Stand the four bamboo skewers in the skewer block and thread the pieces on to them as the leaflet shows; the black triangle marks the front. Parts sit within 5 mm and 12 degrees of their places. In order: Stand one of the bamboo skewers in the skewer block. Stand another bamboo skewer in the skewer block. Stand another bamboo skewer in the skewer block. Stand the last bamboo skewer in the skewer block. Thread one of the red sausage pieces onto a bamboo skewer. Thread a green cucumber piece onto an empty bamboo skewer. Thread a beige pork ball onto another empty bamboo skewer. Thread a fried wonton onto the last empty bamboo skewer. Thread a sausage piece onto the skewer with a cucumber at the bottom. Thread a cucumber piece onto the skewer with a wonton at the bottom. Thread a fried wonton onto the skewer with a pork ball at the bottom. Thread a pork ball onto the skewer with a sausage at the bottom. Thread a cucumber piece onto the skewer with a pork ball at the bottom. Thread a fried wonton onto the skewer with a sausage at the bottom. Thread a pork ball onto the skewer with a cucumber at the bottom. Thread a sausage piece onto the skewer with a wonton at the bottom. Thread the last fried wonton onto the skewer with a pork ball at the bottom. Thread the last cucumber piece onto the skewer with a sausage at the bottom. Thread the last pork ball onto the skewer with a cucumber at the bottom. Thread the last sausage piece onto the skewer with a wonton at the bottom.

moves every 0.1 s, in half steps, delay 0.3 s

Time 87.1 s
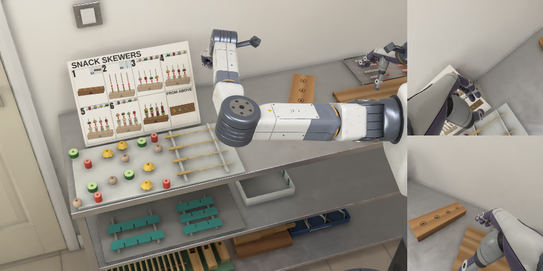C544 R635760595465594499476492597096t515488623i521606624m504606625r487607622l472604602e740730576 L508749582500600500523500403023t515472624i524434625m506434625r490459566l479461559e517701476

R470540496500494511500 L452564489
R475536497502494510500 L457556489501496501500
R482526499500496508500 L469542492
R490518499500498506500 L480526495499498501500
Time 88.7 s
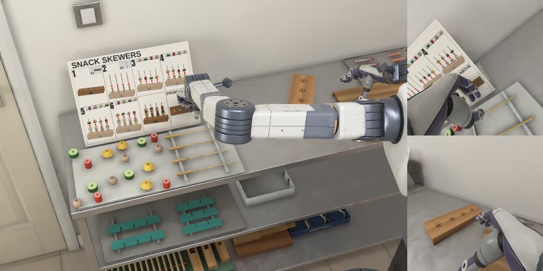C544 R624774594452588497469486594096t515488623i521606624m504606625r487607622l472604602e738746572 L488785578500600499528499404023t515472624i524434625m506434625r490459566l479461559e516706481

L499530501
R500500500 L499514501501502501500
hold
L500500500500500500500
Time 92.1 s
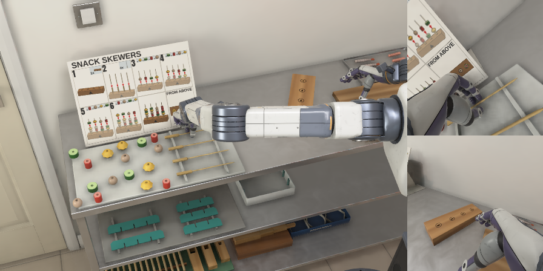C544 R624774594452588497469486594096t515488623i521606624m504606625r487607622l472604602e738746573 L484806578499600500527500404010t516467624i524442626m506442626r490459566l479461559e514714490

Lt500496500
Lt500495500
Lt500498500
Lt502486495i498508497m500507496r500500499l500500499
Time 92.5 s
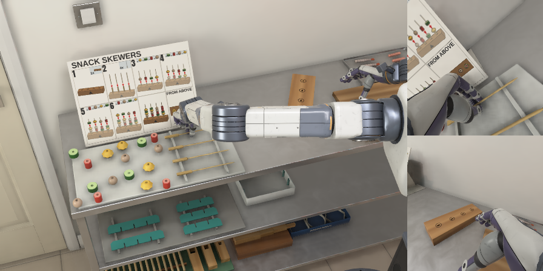C544 R624774594452588497469486594096t515488623i521606624m504606625r487607622l472604602e738746573 L484806578499600500527500404000t515462624i524448626m506448626r490459566l479461559e514714490

Lt503475489i496513494m499512493r500500497l500500498
Lt505466481i495518491m498517489l501500497
L500496500t505466479i494519490r500500497
L500492500t505468481r500500497l501499497
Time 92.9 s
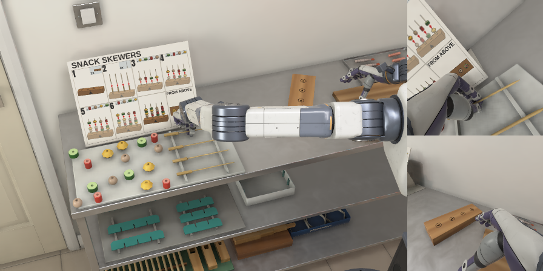C544 R624774594452588497469486594096t515488623i521606624m504606625r487607622l472604602e738746573 L484806578499600500527500404000t515459624i524450626m506450625r490459566l479461559e514714490

L500484500i495518490
L500478500i494518491r500500497l500500498
L500470500i494517491r500499497l500500498
L503466503l500500498
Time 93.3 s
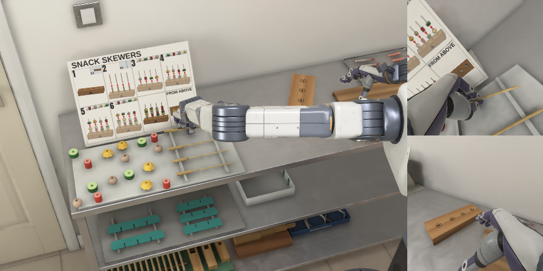C544 R624774594452588497469486594096t515488623i521606624m504606625r487607622l472604602e738746573 L484805578499600500527500404000t515453622i524451625m506452624r490460562l479461556e514714489

L506468503r500499497l500499498
L509470503
L509474503r500499498l500499499
L507484501l500499499
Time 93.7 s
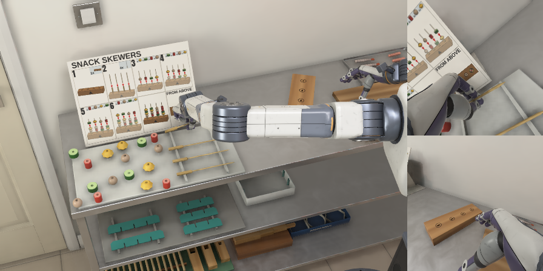C544 R624774594452588497469486594096t515488623i521606624m504606625r487607622l472604602e738746573 L485799578499600500527500404000t515453622i524452625m506452624r490459559l479460553e514712487

L504490501r500499499
Lr500499499
hold
hold
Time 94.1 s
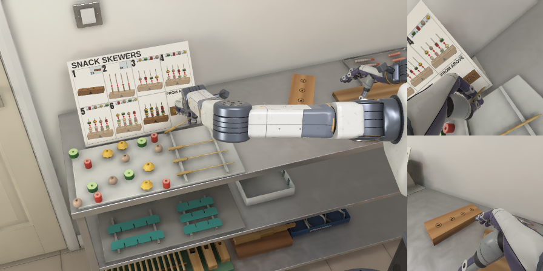C544 R624774594452588497469486594096t515488623i521606624m504606625r487607622l472604602e738746573 L486794579499600500527500404000t515453622i524452625m506452624r490458557l478459552e515710485

L501504501
L504508501
L507510501
L509514503
L510516504
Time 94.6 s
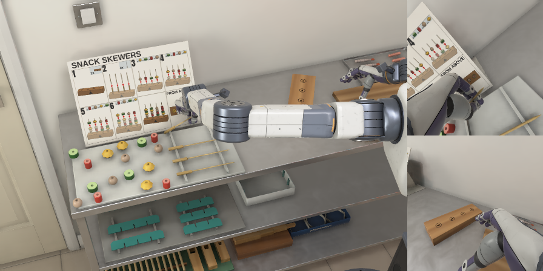C544 R624774594452588497469486594096t515488623i521606624m504606625r487607622l472604602e738746573 L487794579500600500527500404000t515453622i524452625m506452624r490457556l478458551e515709485

L509518506
L506520506
L506520506
L504518504
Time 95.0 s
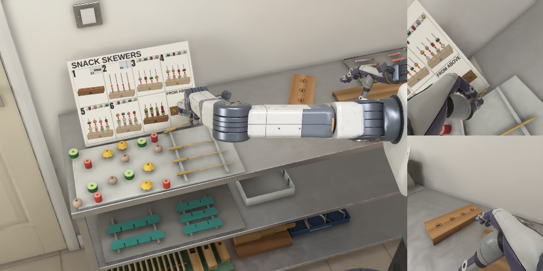C544 R624774594452588497469486594096t515488623i521606624m504606625r487607622l472604602e738746573 L488796580499600500527500404000t515453622i524452625m506452624r490457556l478458551e515710486

L506518503
L506520503
L504520504
L500518503
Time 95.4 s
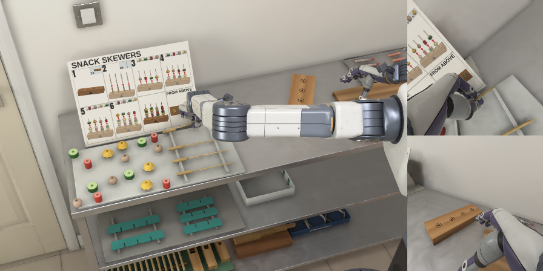C544 R624774594452588497469486594096t515488623i521606624m504606625r487607622l472604602e738746573 L490801581500600500527500404000t515453622i524452625m506452624r490457556l478458551e514712488

L500516503
L501512501
L501508501
L500504500
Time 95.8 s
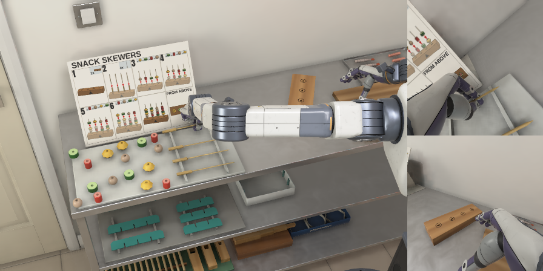C544 R624774594452588497469486594096t515488623i521606624m504606625r487607622l472604602e738746573 L490805581500600500527500404000t515453622i524452625m506452624r490457556l478458551e514714490

hold
hold
Lt504474485i495513493m498512492r500500501
Lt502489494i498503498m499502497r500501502l501502502
Lt500508501i500491501m500490501r500502505l501502506
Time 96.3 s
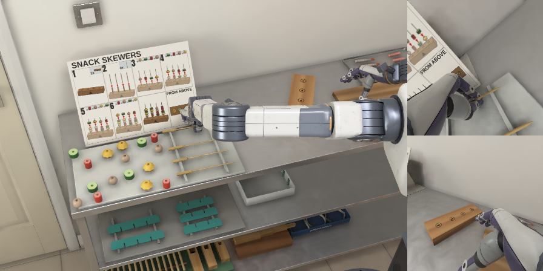C544 R624774594452588497469486594096t515488623i521606624m504606625r487607622l472604602e738746573 L491806582499600500527500404000t515453622i524452625m506452624r490457556l478458551e514715491

Lt500515502i500488501m501487501r500502508l500501505
Lm501489502r500501507l500501503
Li501490501l500500502
Li500492500r500500502
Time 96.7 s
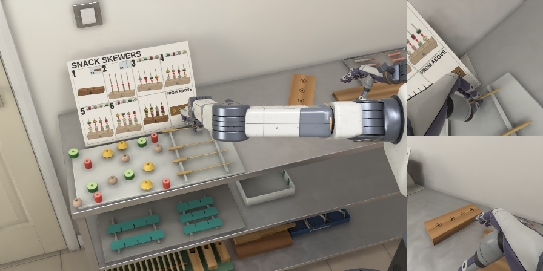C544 R624774593452588497469486594096t515488623i521606624m504606625r487607622l472604602e738746573 L491806582500600500527500404000t515456622i524448625m506447624r490459560l479461555e514715491

Lt499504501i500493500l500500502
Lt499504501m499498500l500500502
Lt499504501i500501500m499497500
Lt499504501
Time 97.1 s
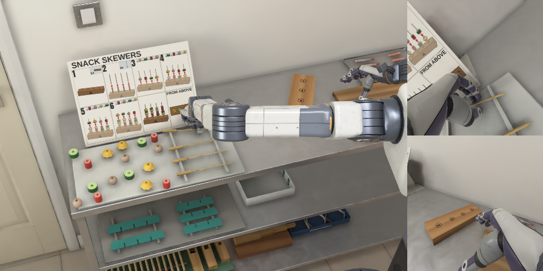C544 R624774594452588497469486594096t515488623i521606624m504606625r487607622l472604602e738746573 L491806582499600500527500404013t515466624i524438625m507440625r490460565l479461557e514715491

Lt500498500i499500500m500501500
Lt501492498i499501500m500505499r500500498l501500499
L499502499500502500500t501487496i499504499m500508498r500500497l501500497
L497498500500508500500m500506498
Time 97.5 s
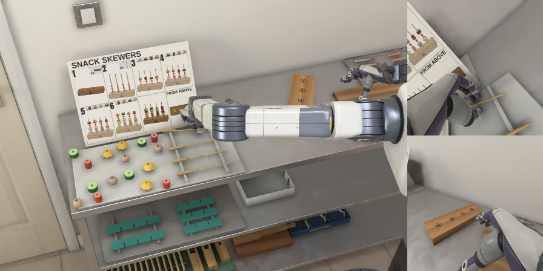C544 R624774594452588497469486594096t515488623i521606624m504606625r487607622l472604602e738746573 L491806582500600500527500404015t515467624i524437625m506437625r490460566l478461559e514715491

L494494500500512500500t499507502i501501501m501496501r500500502l500500502
L490490499500514500500r500500502l500500502
L486490497500516500500
L482496499500518500500r500500501l500500501
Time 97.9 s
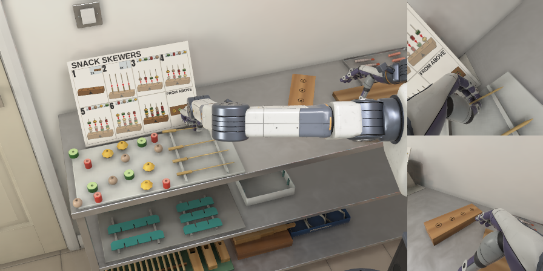C544 R624774594452588497469486594096t515488623i521606624m504606625r487607622l472604602e738746573 L490806582500600500524500403000t516456621i523440624m506444623r490460563l479461557e514715491

L479500499500516500500
L477500500500512500500
L479500502500508500500
L484500502
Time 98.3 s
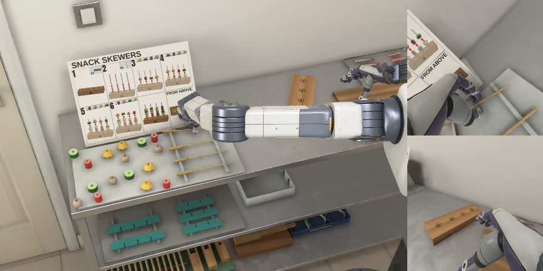C544 R624774594452588497469486594096t515488623i521606624m504606625r487607622l472604602e738746573 L487805581499600500512500401014t515468624i524438626m507438625r490460566l479461559e514716491

L489500500
hold
hold
hold
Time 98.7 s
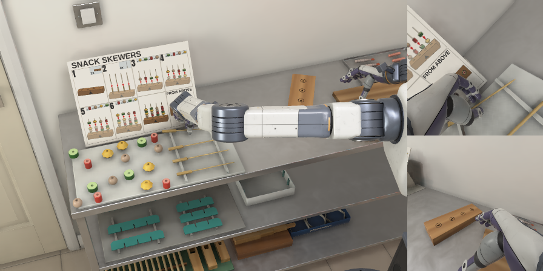C544 R624774594452588497469486594096t515488623i521606624m504606625r487607622l472604602e738746573 L483805581500600500507500400015t515468624i524438626m507438625r490460566l479461560e514717493

Lt500494500i500506500m500505500
hold
Lt500494500i500507500m500505500
Lt500495500i500507499m500505500
Lt500495500m500505500
Lt500500499i500502499m500505500
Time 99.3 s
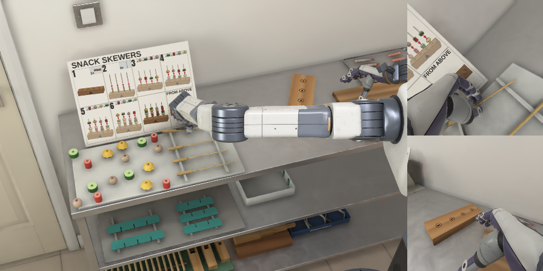C544 R624774594452588497469486594096t515488623i521606624m504606625r487607622l472604602e738746573 L483805581499600500507500400007t515464625i524442626m507441625r490460566l479461560e514718493

Lt501491497i498505498m499503498
Lt503476490i497512496m499508495r500500498l500500498
Lt505463481i495517492m498514491r500500497
Lt505462478i495519490m498516490l501500497
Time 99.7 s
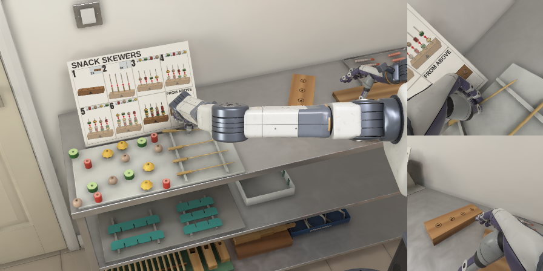C544 R624774594452588497469486594096t515488623i521606624m504606625r487607622l472604602e738746573 L483805581499600500507500400001t515462625i525446626m507446626r490460566l479461560e514718493

L501506499500502500500t504468482i493517492m498514492r500500497
Lt504468481i493514493r500500497l501499497
Li494515492
Lm500515491r500500497l500500498
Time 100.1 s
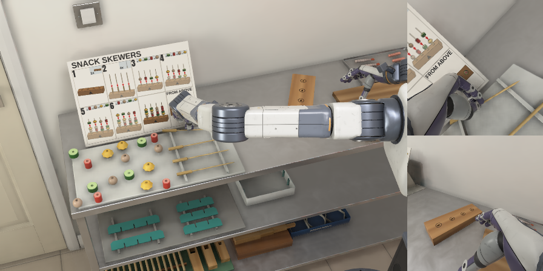C544 R624774593452588497469486594096t515488623i521606624m504606625r487607622l472604602e738746573 L483804581499600500507500400000t516454623i526452624m508448624r491460564l479461558e514717493

Lt505473484i496512493m500513492r500500499
Lt503489494i498503498m501504497r499500502l501500502
Lt500509501i499491501m501492501l500500504
Lt499516502i497487502m500489502r499499504l500501503
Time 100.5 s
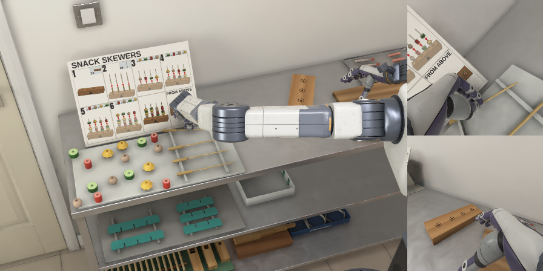C544 R624774594452588497469486594096t515488623i521606624m504606625r487607622l472604602e738746572 L483804581499600500507500400000t514454622i524452624m505448624r491460560l479460555e514717493

Li499488501r500499503l500501502
Lt500514502m500494501r500500502l500500502
Lt500505501r500500502
Lt500501500
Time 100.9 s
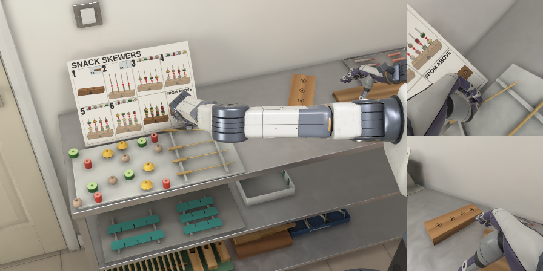C544 R624774594452588497469486594096t515488623i521606624m504606625r487607622l472604602e738746573 L483804581499600500507500400000t515458622i524444625m506443624r490460563l479461557e514717493

hold
hold
hold
L500490500
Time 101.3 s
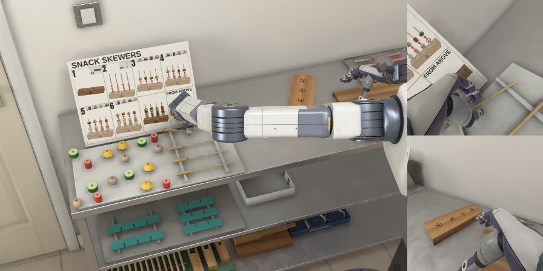C544 R624774594452588497469486594096t515488623i521606624m504606625r487607622l472604602e738746573 L483805581499600500506500400019t515471624i524437625m506437625r490459566l479461559e514718493

L500480500
L501470499
L501466499
L500468500499500501500
L499472501500500503500
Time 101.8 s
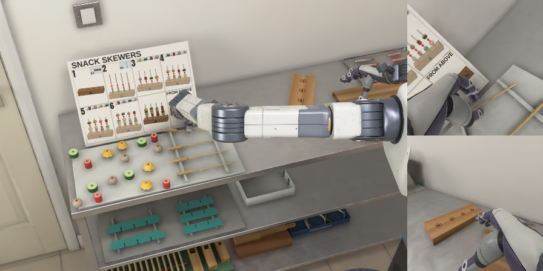C544 R624774594452588497469486594096t515488623i521606624m504606625r487607622l472604602e738746573 L483802581499600500506500400018t515470624i524437625m506437625r490459566l479461559e514717492

L497474500500500506500
L499476499499500507500
L500480497499500510500
L501482499499500513500
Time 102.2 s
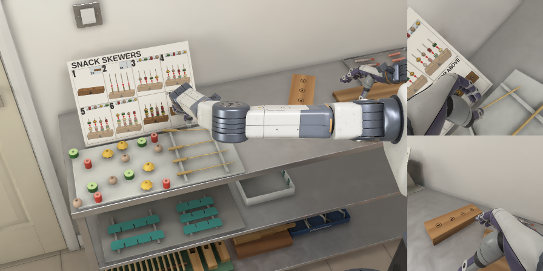C544 R624774594452588497469486594096t515488623i521606624m504606625r487607622l472604602e738746573 L482795581497600500507500400018t515470624i524437625m506437625r490459566l479461559e514714490

L501482499499500516500e501492484
L500482497499500518500
L497484497500500520500
L499488496499500521500
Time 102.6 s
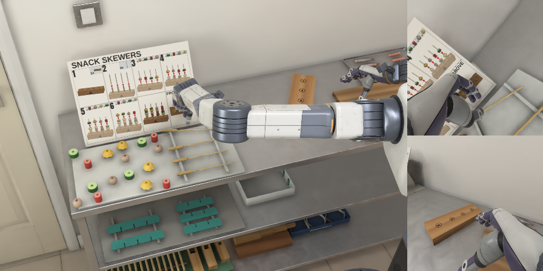C544 R624774594452588497469486594096t515488623i521606624m504606625r487607622l472604602e738746573 L482791581489599499507500400018t515470624i524437625m506437625r490459566l479461559e514711487

L499488496499500524500
L499490496497500525500
L500492497498500528500
L500492494496500533500
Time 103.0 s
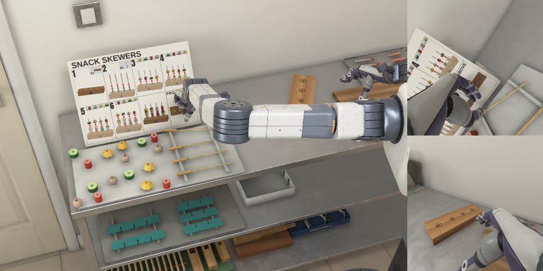C544 R624774594452588497469486594096t515488623i521606624m504606625r487607622l472604602e738745572 L481787580474596498507500400018t515470624i524437625m506437625r490459566l479461559e515709484

L500494494498500534500
L499496496499500535500
L497500497498500534500
L497500497498500531500
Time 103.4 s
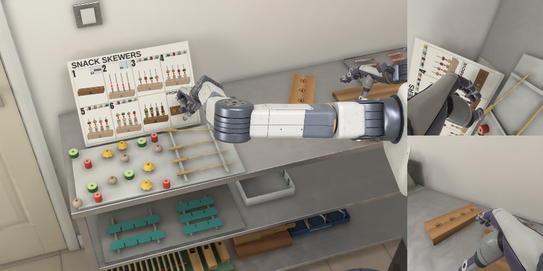C544 R624774594452588497469486594096t515488623i521606624m504606625r487607622l472604602e738745572 L480785579453588496507499400018t515470624i524437625m506437625r490459566l479461559e515707483

L497500497497500525500
L500502497499500518500
hold
L500500500500500503500
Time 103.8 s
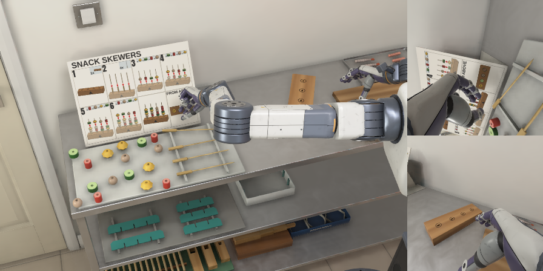C544 R624774594452588497469486594096t515488623i521606624m504606625r487607622l472604602e738745572 L479784578434575495507500400018t515470624i524437625m506437625r490459566l479461559e515708483

hold
hold
hold
Lt500504501i500493501m500503498
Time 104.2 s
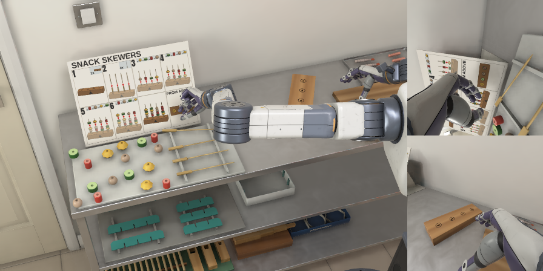C544 R624774594452588497469486594096t515488623i521606624m504606625r487607622l472604602e738745572 L479784578429570495507500400018t515470624i524437625m506437625r490459566l479461559e515709483

Lt500517503i498480503m499515486
Lt500531501i497468501m499518468
Lt500535498i493468498m500515458
Lt500527496i494477496m501505466
Li494488497
Lm500500493
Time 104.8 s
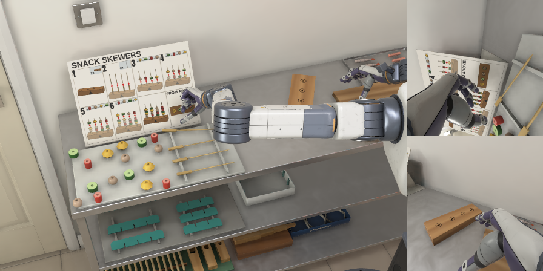C544 R624774594452588497469486594096t515488623i521606624m504606625r487607622l472604602e738745572 L479784578429570495507500400044t515492627i522411628m505454602r490459566l479461559e515709484

hold
Lt500490501i500505501
L496506501500502500500t500489501i500512501
L492510503t500485501i500512501
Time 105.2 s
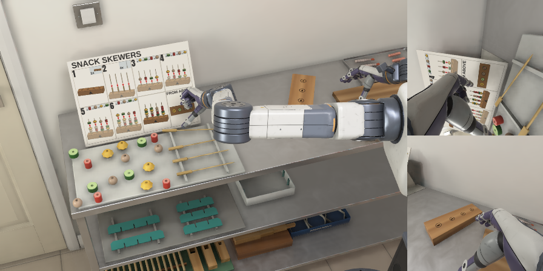C544 R624774594452588497469486594096t515488623i521606624m504606625r487607622l472604602e738745572 L479784578429570495507500400071t515512623i515395624m506456575r490459566l479461559e515709484

L487518504500502500500t500488500i500509499
L486524506500502500500t500487500i500509499
L485530507500504500500t500487500i500511500
L483532506t500487500i500513500
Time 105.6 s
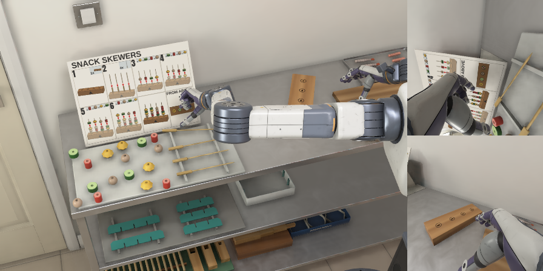C544 R624774594452588497469486594096t515488623i521606624m504606625r487607622l472604602e738745572 L478786578429570496506500400051t515499624i515408626m506457575r490459566l479461559e515709484

L484536504t500489500i500513500
L486538503500502500500t500491500i500512500
L489538503t500492500i500512500
L490538502t500491500i500505500
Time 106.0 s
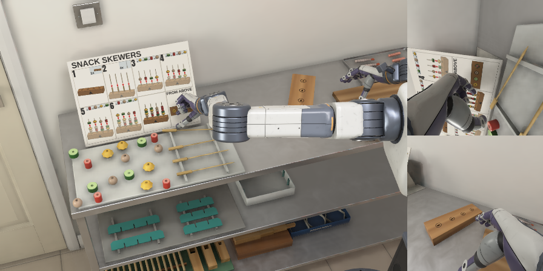C544 R624774594452588497469486594096t515488623i521606624m504606625r487607622l472604602e738745572 L474793579429570497504500400029t515483624i515422625m506457575r490459566l479461559e514712487

L494536503t500497500i500505500
L494530503t500496500i500503500
L496524501t501493498i501509498m500500499r500500499
L499516499t500499500i500501500r500501500
